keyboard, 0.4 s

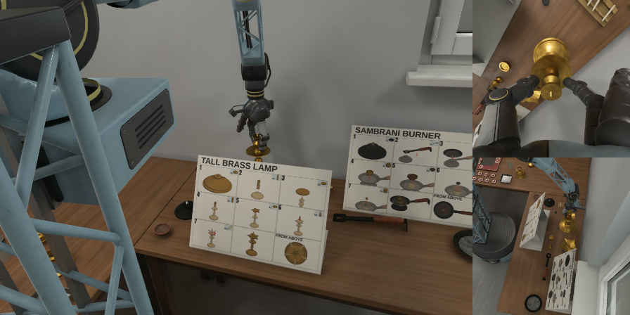R 37 598 1133, 0 100 0, -34 0 94, 45, tips 0 -35 176, 30 119 162, 0 34 178, -30 125 157. Camera 805, -4 50 86, 100 7 0

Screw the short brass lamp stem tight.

> q43 index 0 -2 2
